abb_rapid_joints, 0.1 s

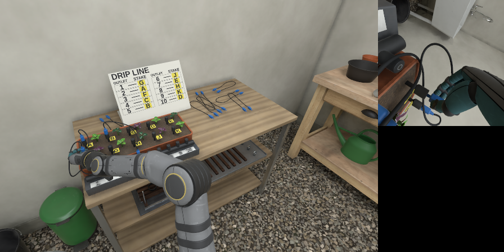R joints -156 -36 -124 99 14 -14 -118, 638 218 977, 92 -13 -36, 14 99 1, 7, tips 11 29 104, 17 48 105, 3 49 105. Torso joints 446. Base. Camera -25 64 1544, 71 -32 -63, -41 -91 0
MoveAbsJ [-155.6,-35.6,-124.3,98.7,13.6,-14.3,-118.4], vmax, fine, tool0;
g_MoveTo 6.8;
Set_thumb [11.5,29.0,104.3];
Set_index [16.6,48.0,105.1];
Set_middle [3.2,48.8,105.0];
Set_torso [445.8];
Set_base [0.0,0.0,0.0];

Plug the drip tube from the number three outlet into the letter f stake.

MoveAbsJ [-155.5,-36.1,-124.2,98.9,13.2,-14.7,-118.4], vmax, fine, tool0;
g_MoveTo 0.0;
Set_thumb [15.4,50.8,95.4];
Set_index [16.6,34.2,99.4];
Set_middle [3.6,40.9,102.0];
Set_base [0.2,0.1,0.0];
